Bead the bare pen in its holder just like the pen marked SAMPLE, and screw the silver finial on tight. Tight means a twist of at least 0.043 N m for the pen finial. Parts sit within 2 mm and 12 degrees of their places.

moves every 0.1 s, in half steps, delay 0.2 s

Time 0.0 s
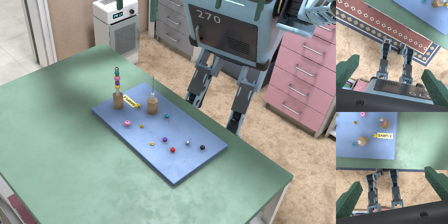C542 R482637510500600500414500551110e431617557 L555627501500600500414500551110e614592455

hold
B501503500
B505509500
B510518500
B513524500
B514527500
B513525499
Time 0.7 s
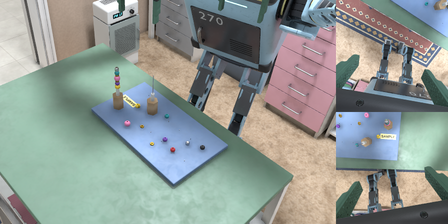C542 R484637505500600500414500551110e434617553 L557627497500600500414500551110e616592452

B509519499
B505509500
hold
hold
hold
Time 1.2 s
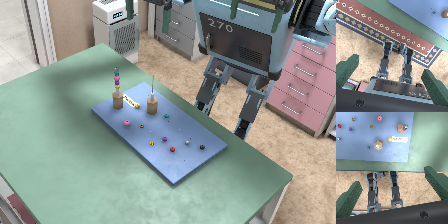C542 R491637495500600500414500551110e440617542 L564627486500600500414500551110e622592441

hold
hold
hold
hold
R495526491500512500481e496496512
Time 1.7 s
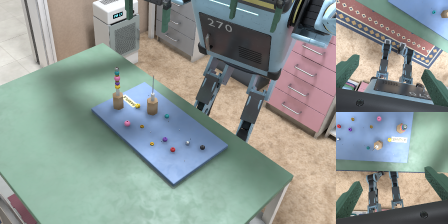C542 R490637496500600500414500551110e440617543 L563627487500600500414500551110e622592441

R490554480500524500460e492492521
R484570474500532500463e492484526
R484574474500536500460e493484523
R484578477500538500467e494502513
R485580479497536499470
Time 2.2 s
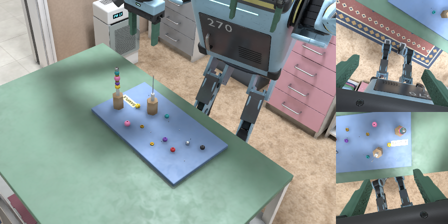C542 R488649492500600501425499566066e439615546 L563627487500600500414500551110e622592441

R484588482497528499500
R485594483500520500500
R488602488500510500500
R493604493e497546499
R498606497e499544498
